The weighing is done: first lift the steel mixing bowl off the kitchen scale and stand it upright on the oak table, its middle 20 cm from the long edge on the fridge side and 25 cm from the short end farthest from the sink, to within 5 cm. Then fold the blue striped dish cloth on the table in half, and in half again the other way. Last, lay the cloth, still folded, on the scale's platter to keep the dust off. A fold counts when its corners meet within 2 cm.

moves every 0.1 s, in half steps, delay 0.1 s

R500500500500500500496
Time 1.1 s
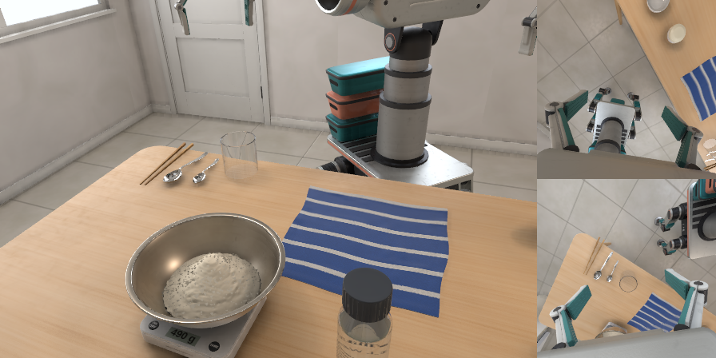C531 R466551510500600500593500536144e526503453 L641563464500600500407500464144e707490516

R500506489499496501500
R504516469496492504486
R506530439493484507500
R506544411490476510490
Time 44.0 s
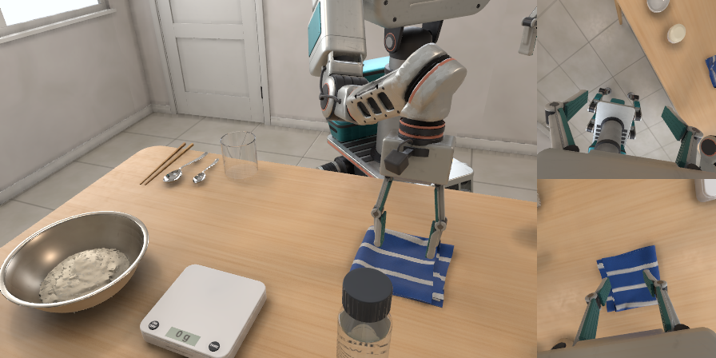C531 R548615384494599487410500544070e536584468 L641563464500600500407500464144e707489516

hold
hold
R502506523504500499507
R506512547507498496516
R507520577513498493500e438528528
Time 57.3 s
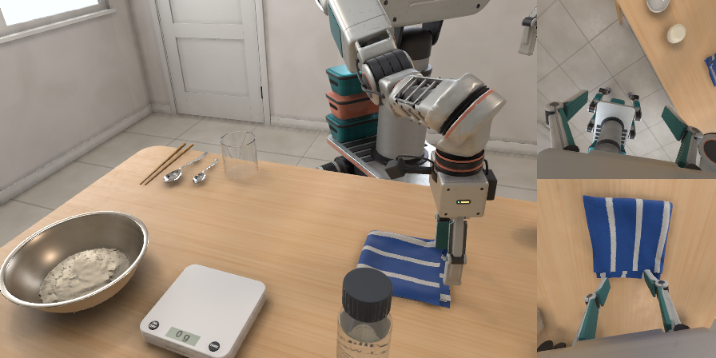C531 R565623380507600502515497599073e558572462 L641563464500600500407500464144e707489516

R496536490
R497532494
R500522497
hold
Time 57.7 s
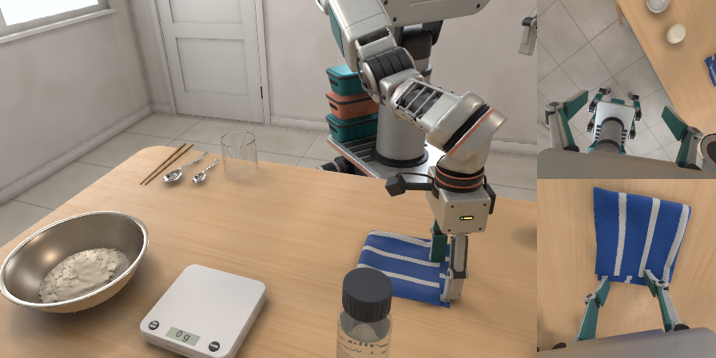C531 R565629379505600501506498600073e558571462 L641563464500600500407500464144e707489516

R500510500500498500500
hold
hold
hold
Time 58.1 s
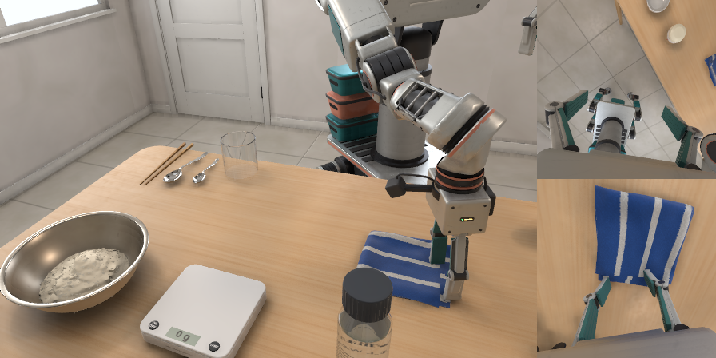C531 R565629378505600501506499600073e558571462 L641563464500600500407500464144e707490516

R501508504500502500504
R503510506500504500508
R503510509500506500500
R503508509501508499503
R503508509501508499500
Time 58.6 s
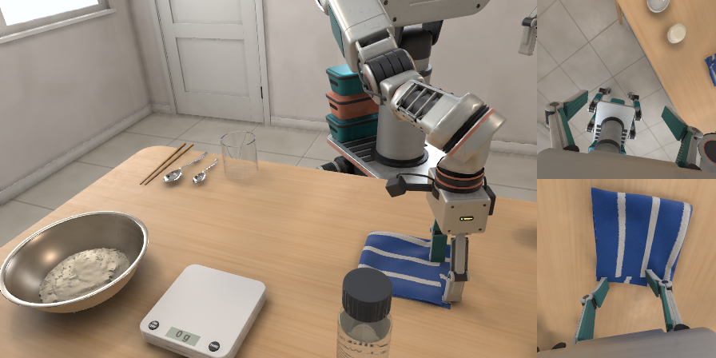C531 R565629379505600500508500600084e558572462 L641563464500600500407500464144e707490516

R504508507501508499500
Re496508504
hold
hold
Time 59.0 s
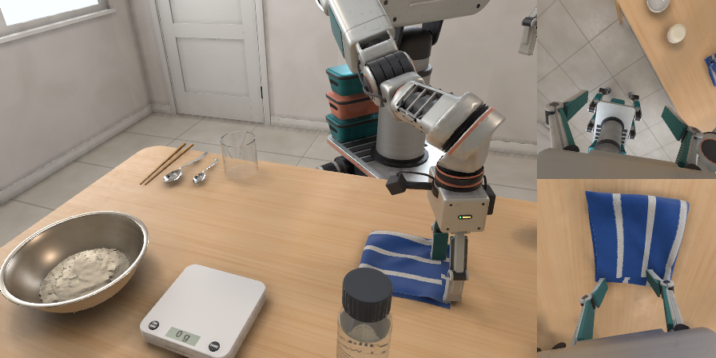C531 R565629379505600499511500599085e559573463 L641563464500600500407500464144e707490516

hold
hold
R500488506
R497470506503500500500
R494462506501494501500
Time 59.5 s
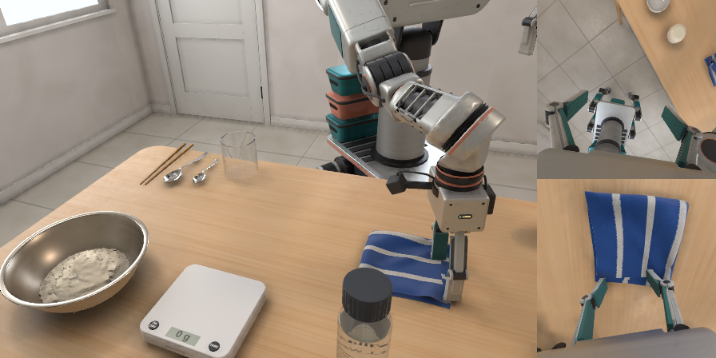C531 R565629380505600500511500599085e558574464 L641563464500600500407500464144e707490516

R490462504500486503497
R489472505498472504500
R486484505497462506495
R484490507497456506500
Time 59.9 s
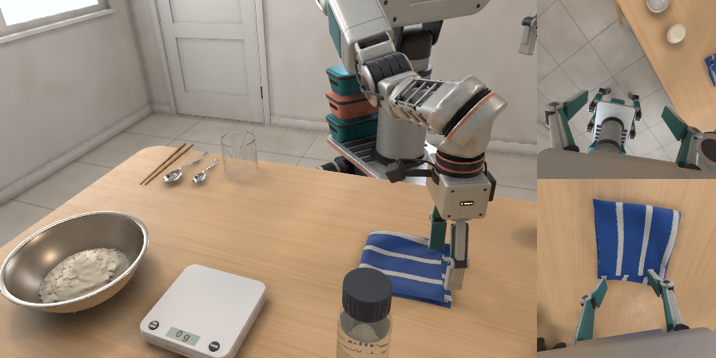C531 R564623381504600500505500600082e557574463 L641563464500600500407500464144e707489516

R484492507497452506500
R483492508496450507500e474520508
R481494509496450507495
R480496508496450507500
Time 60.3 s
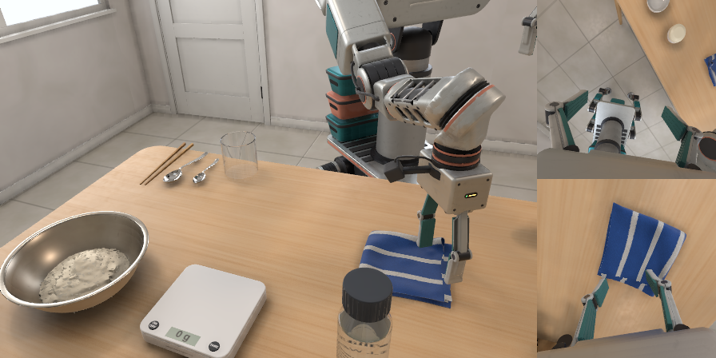C531 R562622382501600498480502598080e555576464 L641563464500600500407500464144e707489516

R481496509496450507500
R480496508497450506500
R480496508497452506496
R479496509496452507500
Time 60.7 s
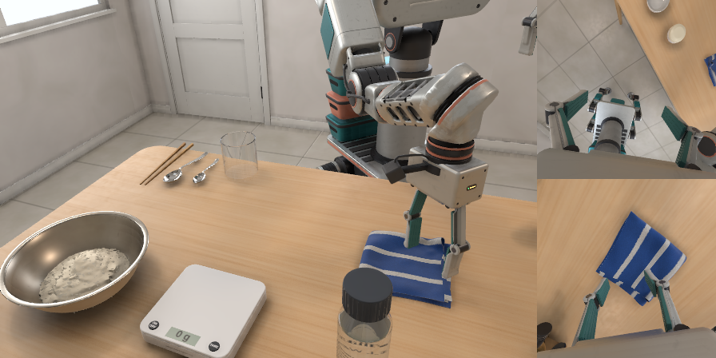C531 R559621383498600495454503589075e550580466 L641563464500600500407500464144e707489516

R480496508496452507500
R481496509496450507500
R480496508496450507495e459518509
R480496508496450507500
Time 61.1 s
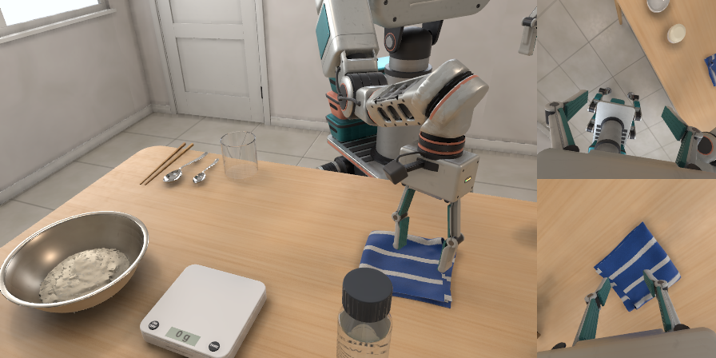C531 R556620384495600492433503574071e546583468 L641563464500600500407500464144e707489516

R480496508496450507500
R480496508497450506500
R481496509497454506500
R486496505498466504500
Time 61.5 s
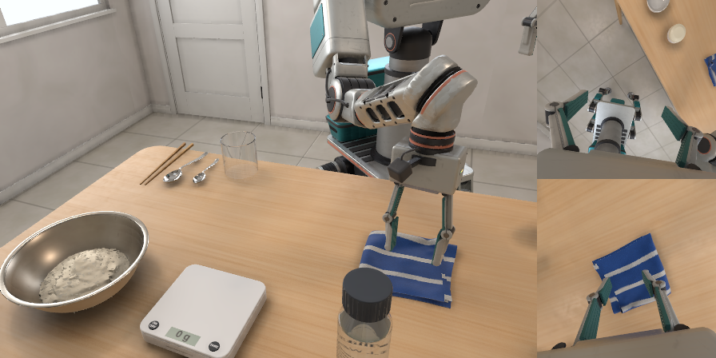C531 R553620385494599488415501553066e539586470 L641563464500600500407500464144e707490516

R493498504500480503497
hold
hold
hold
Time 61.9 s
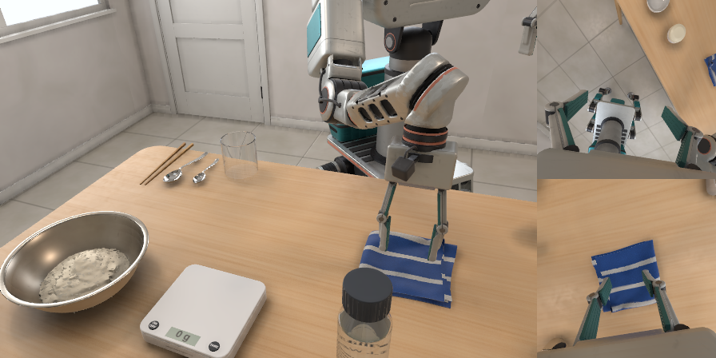C531 R551619386494599487408500539065e536587471 L641563464500600500407500464144e707490516

hold
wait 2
R500516500
R501532499
R503542500
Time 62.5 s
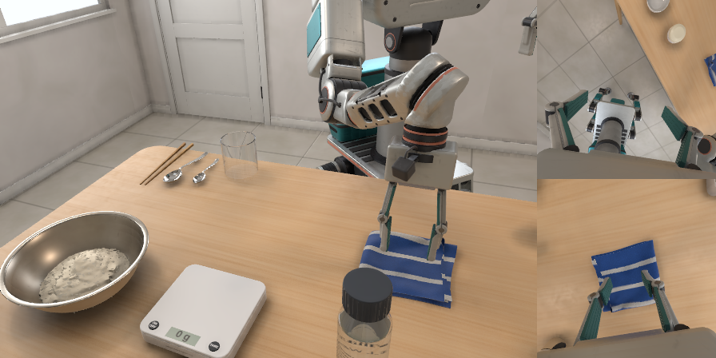C531 R551619386494599487408500539063e536587471 L641563464500600500407500464144e707489516

R503542500
R500538500
R500536500
R499528501
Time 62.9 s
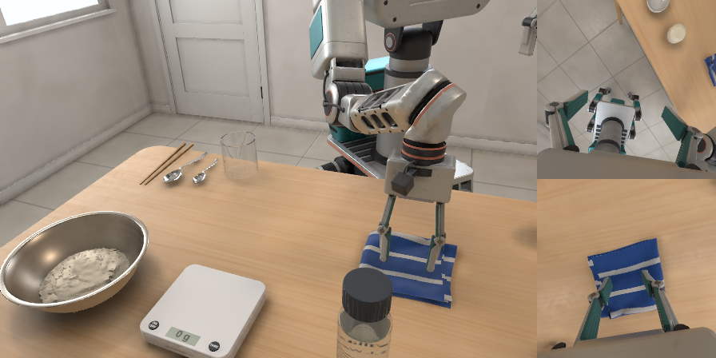C531 R551626386494599487408500539063e539589473 L641563464500600500407500464144e707490516

R500520500
hold
hold
hold
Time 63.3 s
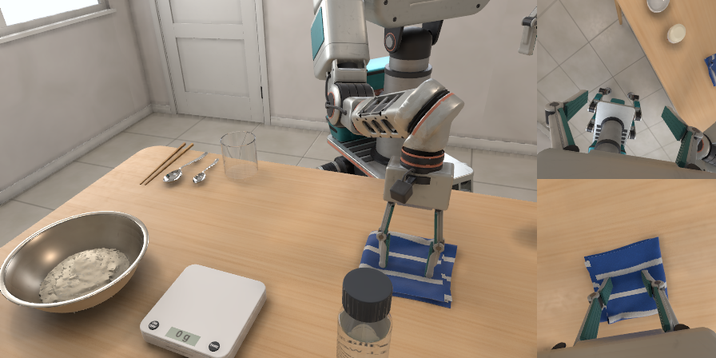C531 R551628386494599487408500539063e540590474 L641563465500600500407500464144e707489516

R500510500500500500490
hold
R501508501
hold
R500510503500500500490
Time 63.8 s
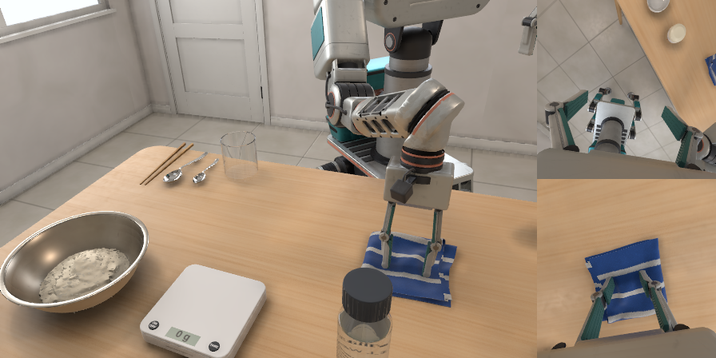C531 R551628386494599486408500539053e540590474 L641563465500600500407500464144e707490516

R499510501500500500490
R499510501500500500490
R500510500500500500490
R501510501500500500490
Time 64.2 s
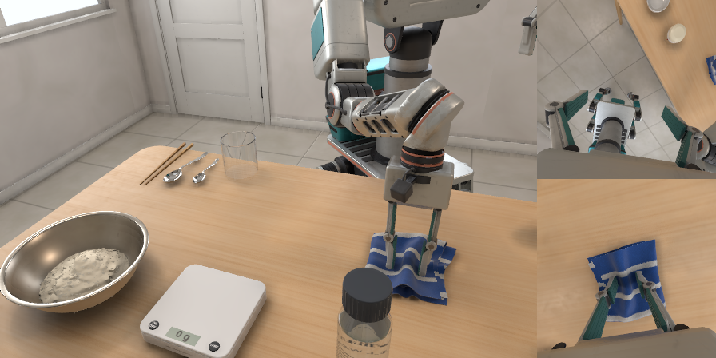C531 R551628386494599486408500539034e540590474 L641563465500600500407500464144e707490516

R500510500500500500490
R500510500500500500490
R500512500500500500490
R500510503500500500490
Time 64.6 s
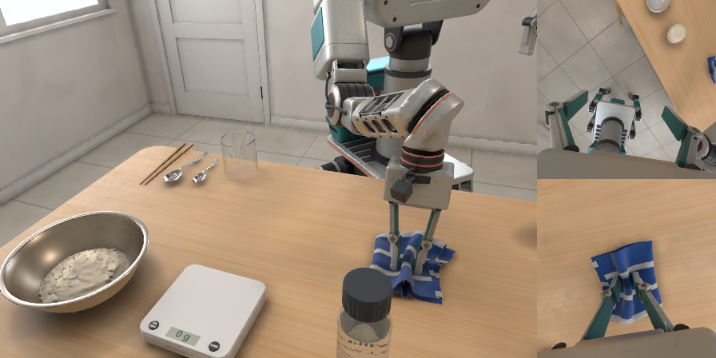C531 R551628386494599486408500539024e540591474 L641563464500600500407500464144e707490516

R499510501501500501490
R499510501501500501493
R499510501501500501493
R500506500
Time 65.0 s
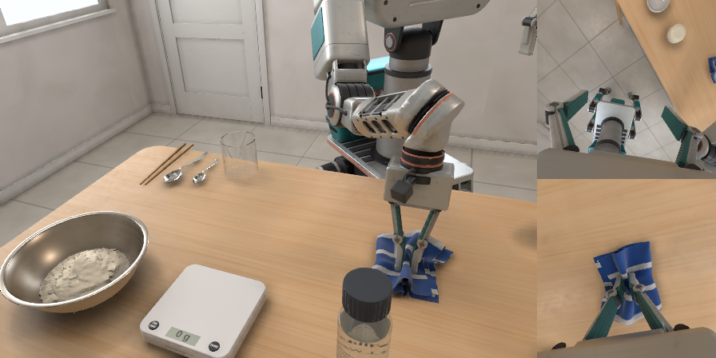C531 R551629386494599486408500539008e541591474 L641563464500600500407500464144e707490516

R500488500501500499500
R499468499e480488488
R497446497e472478480
R500430497e468470475
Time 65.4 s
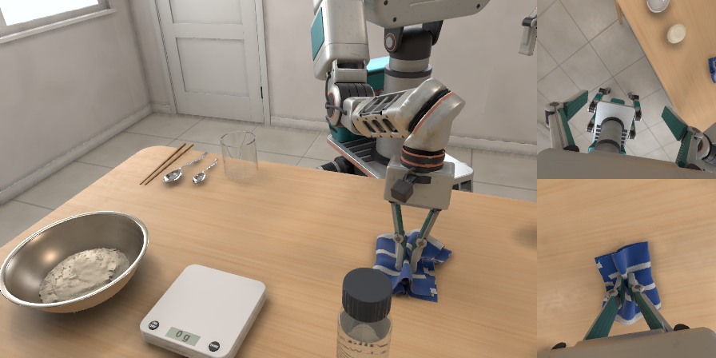C531 R551627386494599487408500539007e540590473 L641563464500600500407500464144e707490516

R497422497
R499422496500500500500
R499428496
R497438497
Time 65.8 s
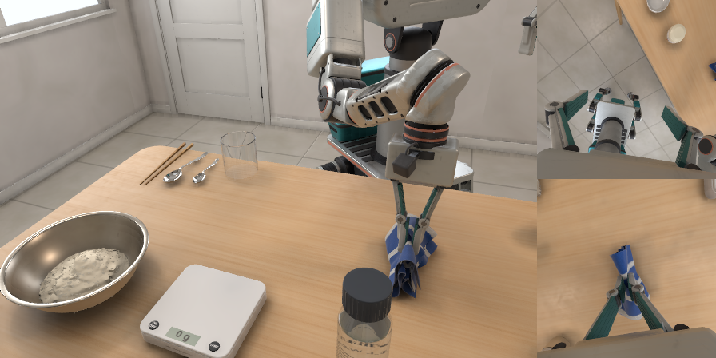C531 R551616385494599486408500539007e535585469 L641563464500600500407500464144e707489516

R499456499
hold
hold
hold
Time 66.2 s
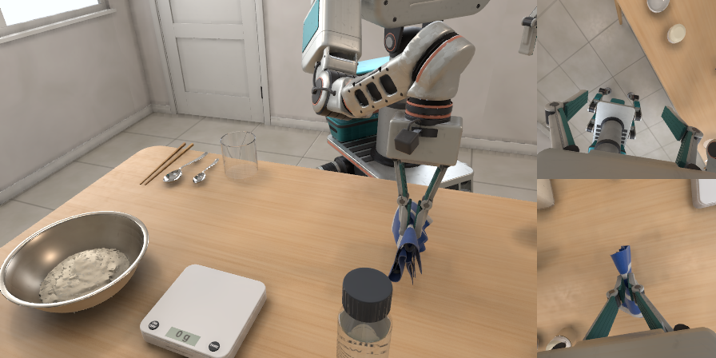C531 R550608385494599486408500539007e532581466 L641563464500600500407500464144e707489516

hold
hold
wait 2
R478496494499500501500
R451492486496500501500
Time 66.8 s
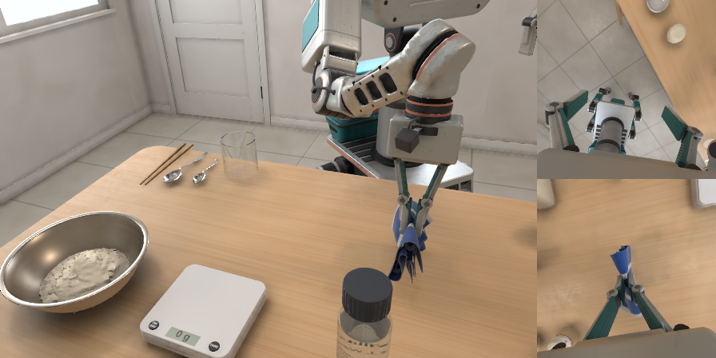C531 R550608385494599486408500539007e531581466 L641563464500600500407500464144e707489516

R417488477494500503500
R392486471493502504500
R374482466491502503500
R362480463490502504500e451484497
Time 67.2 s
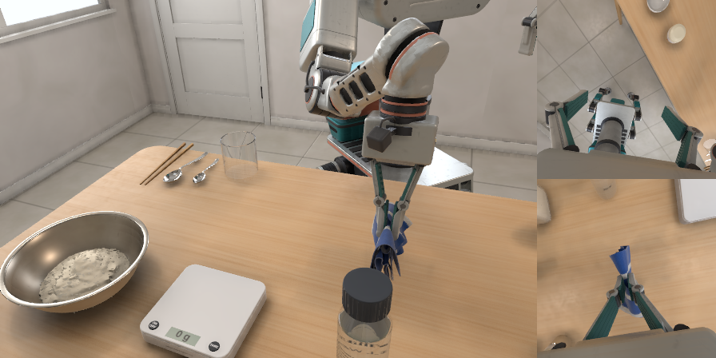C531 R538606382493598483408500540007e528580466 L641563464500600500407500464144e707489516

R357480463490500504500
R355478461489500505500
R358480458489500505500
R361482453489502505500
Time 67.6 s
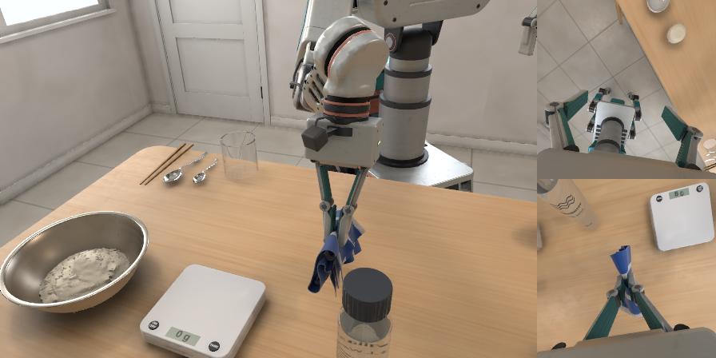C531 R516603376491597479408500540007e520577465 L641563464500600500407500464144e707490516

R371488446491502505500
R384494436
R403502430
R420508427
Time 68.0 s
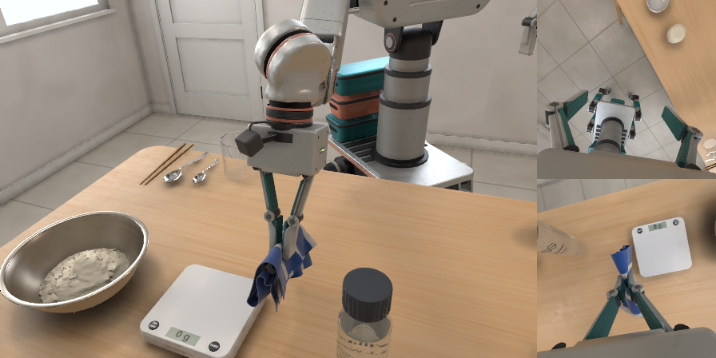C531 R495601367489596475409500541007e517569462 L641563464500600500407500464144e707490516

R441520438
R461536454
R481548471
R492556483
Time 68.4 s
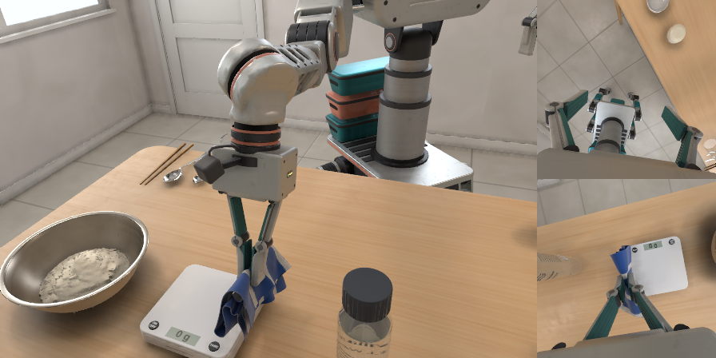C531 R486604358489596475409500541007e517552455 L641563464500600500407500464144e707489516

R497546491
hold
R501514499
hold
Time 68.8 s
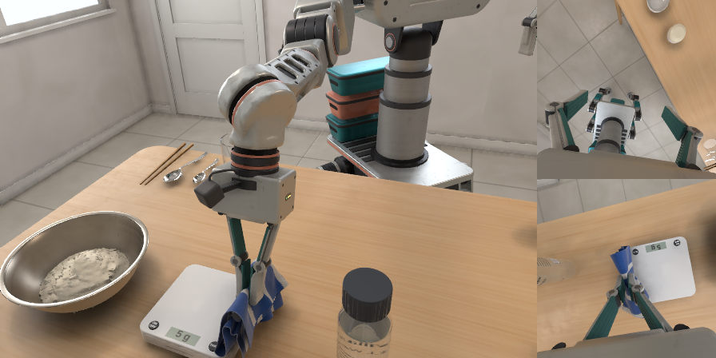C531 R485611357489596475409500541007e517550454 L641563464500600500407500464144e707490516

R501502499
hold
hold
hold
R484500510
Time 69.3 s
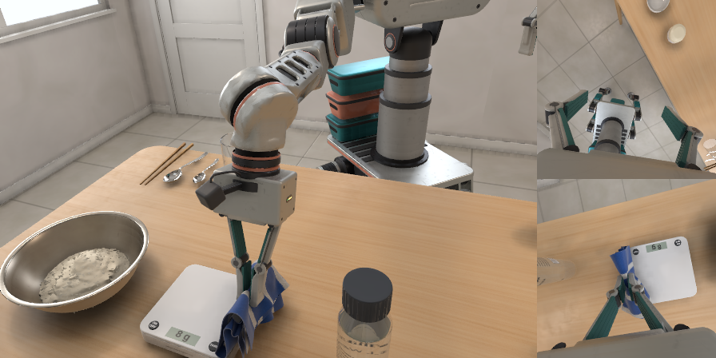C531 R485611357488596474409500541007e517550454 L641563464500600500407500464144e707490516

R466502519
R450508529
R445512533
R447514534
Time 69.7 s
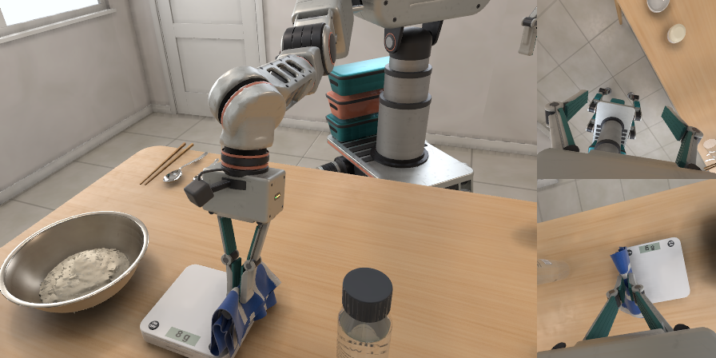C531 R480612359488596474409500541007e515554456 L641563464500600500407500464144e707490516

R451514530e485534519
R466510522e491522514
R480506514
hold
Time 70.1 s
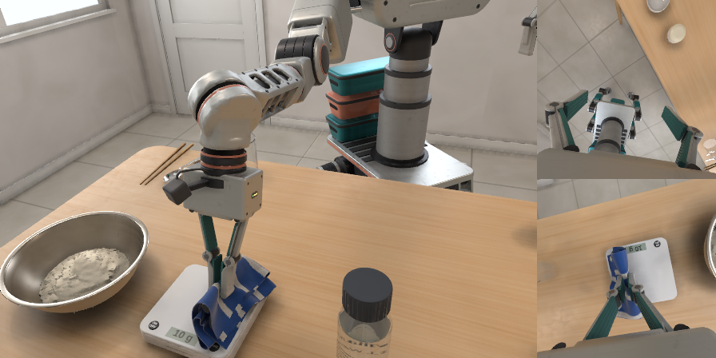C531 R473614364489596474409500540007e512559459 L641563464500600500407500464144e707490516

hold
hold
hold
R517496489
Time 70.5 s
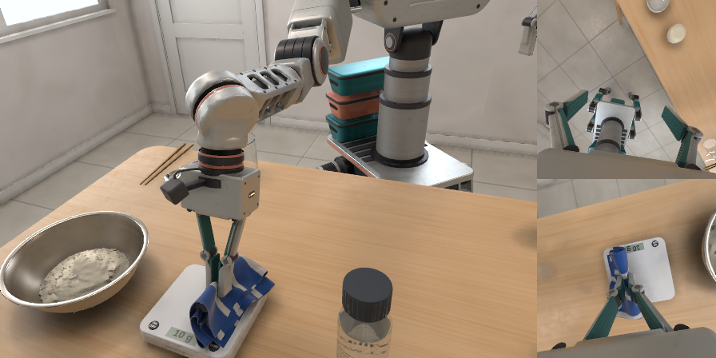C531 R473614364488596474409500541007e512560459 L641563464500600500407500464144e707490516

R534490481
R552490473
R559492469
R560496470
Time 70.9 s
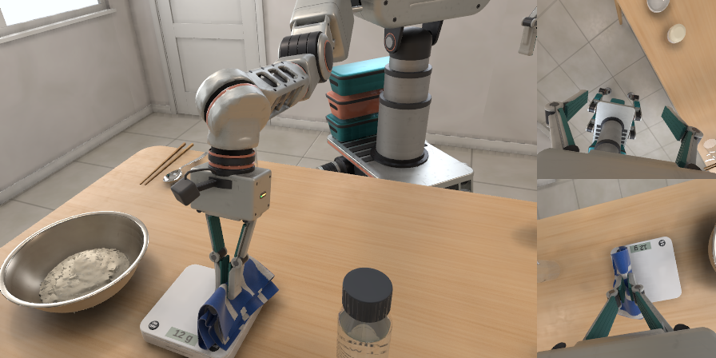C531 R478613362488596474409500541007e514558458 L641563464500600500407500464144e707490516

R554500473
R540500481
hold
R509500495
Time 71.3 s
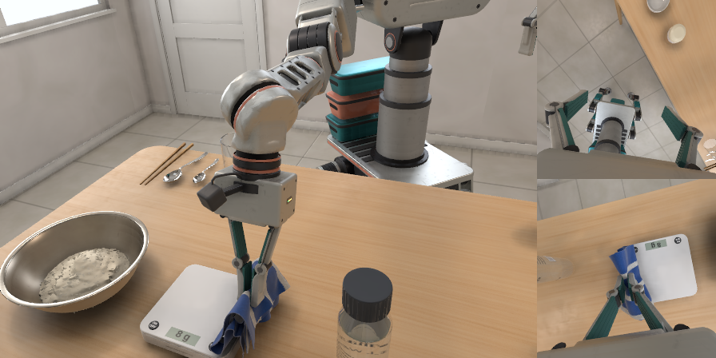C531 R486613358488596475409500541007e518554455 L641563464500600500407500464144e707490516

hold
hold
hold
hold
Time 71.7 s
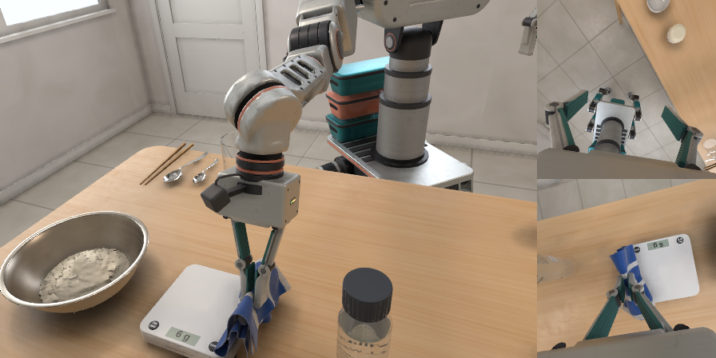C531 R486613357488596474409500541007e519553455 L641563464500600500407500464144e707490516

hold
hold
hold
R499518501
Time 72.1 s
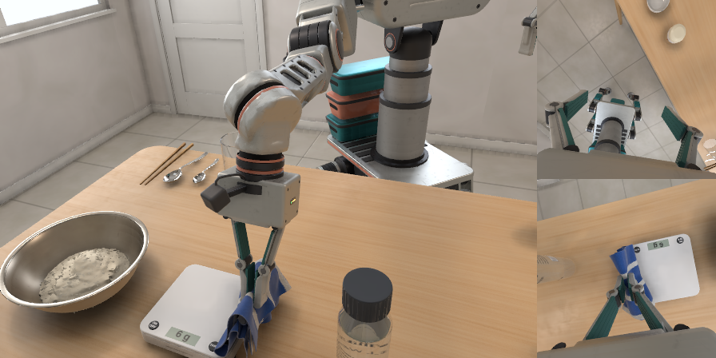C531 R486613357488596474409500541007e519553455 L641563464500600500407500464144e707490516

R497534503
R488542508
R478538512
R467526520
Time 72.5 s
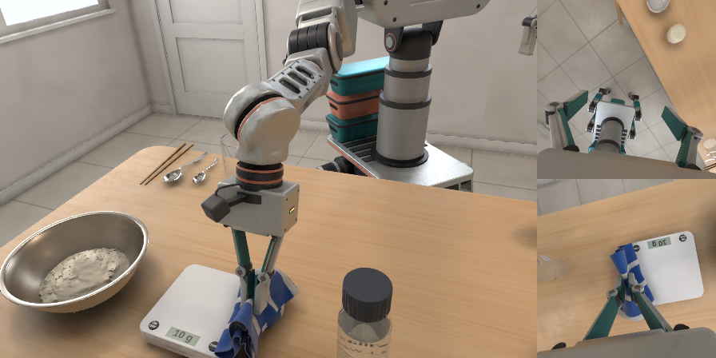C531 R486617358488596474409500541007e519554455 L641563464500600500407500464144e707490516

R458516526
R450510529
R444506531
R441504531
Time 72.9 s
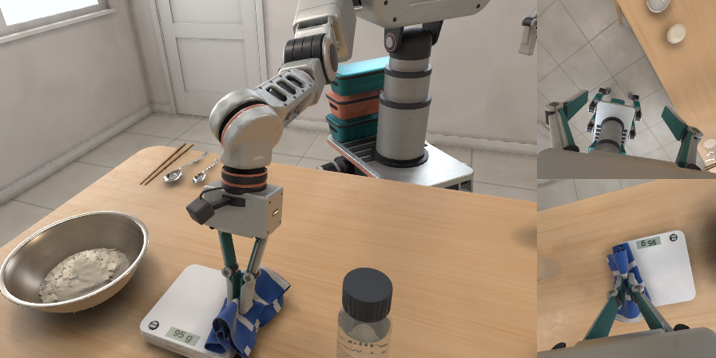C531 R479620362488596474409500541007e516559457 L641563464500600500407500464144e707490516

R441504534
R444504531
R447504528500500500500
R461502520
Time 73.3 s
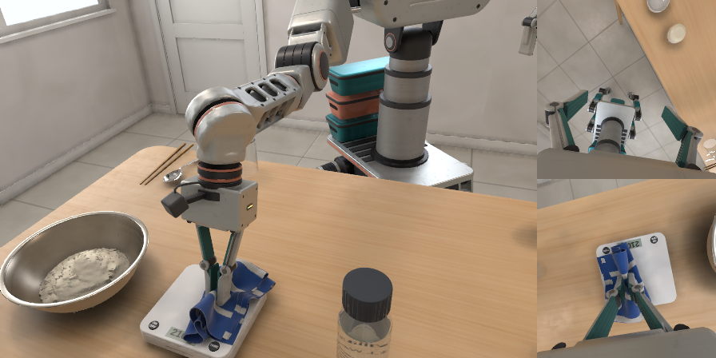C531 R470620367488596474409500541007e512563460 L641563464500600500407500464144e707490516

hold
hold
hold
hold
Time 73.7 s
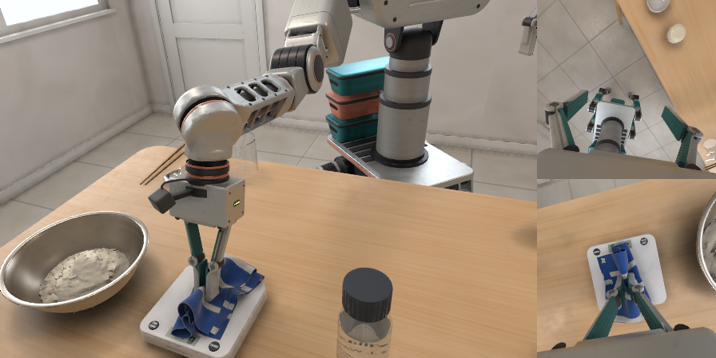C531 R466620369489596474409500540007e510565462 L641563464500600500407500464144e707490516

R499506499504500499500
R499510499506500497512
hold
hold
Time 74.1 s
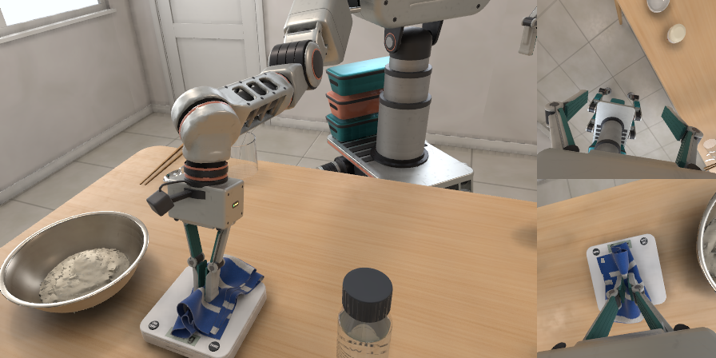C531 R466621369489596475409500541007e509562461 L641563464500600500407500464144e707490516

hold
R503506500501500499512
hold
R503508500
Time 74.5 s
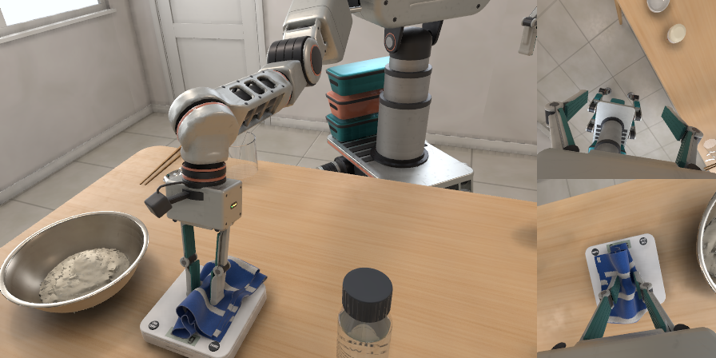C531 R466621369490597476409500541031e509561460 L641563464500600500407500464144e707490516

hold
R503508500501500501512
hold
R503506500
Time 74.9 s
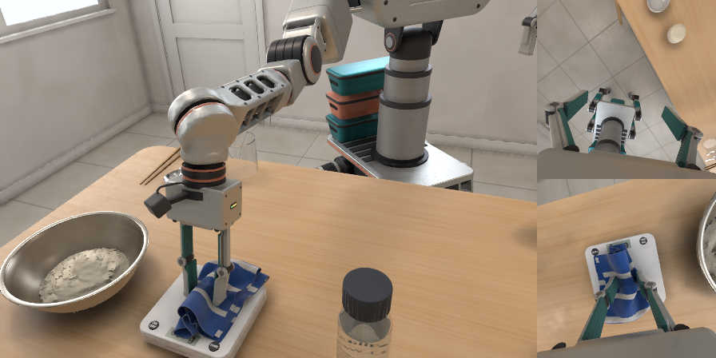C531 R466621369490597476409501541043e508560460 L641563464500600500407500464144e707490516

hold
R500506500500498500512
hold
R501506499500500500512
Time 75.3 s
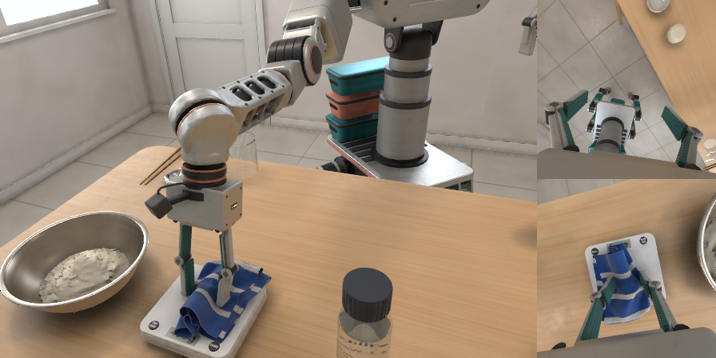C531 R466621369490597476409500541055e509560460 L641563464500600500407500464144e707490516

hold
R501504499
hold
hold
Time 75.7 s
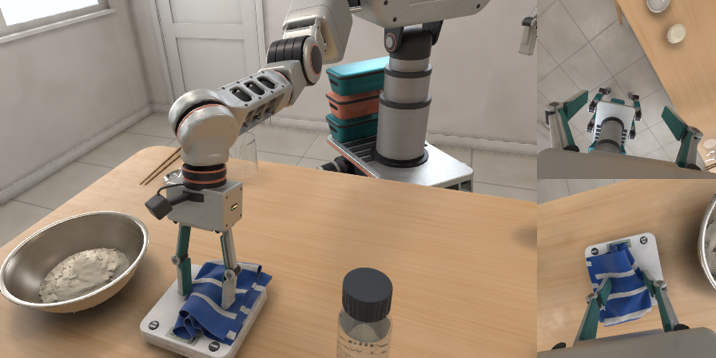C531 R466622369490597476409501541068e509560460 L641563464500600500407500464144e707490516

hold
R498492486493498504503
R495482474487498507500
R493480457481500509500
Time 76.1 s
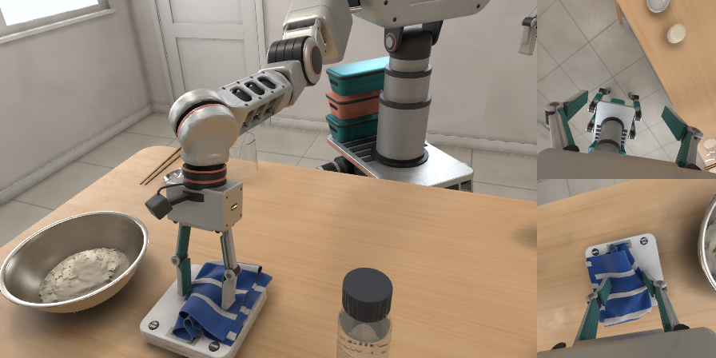C531 R466621368489596475409500540071e509560460 L641563464500600500407500464144e707490516

R493484452481500509490
R501492458484500507480
R509498469
R512504483
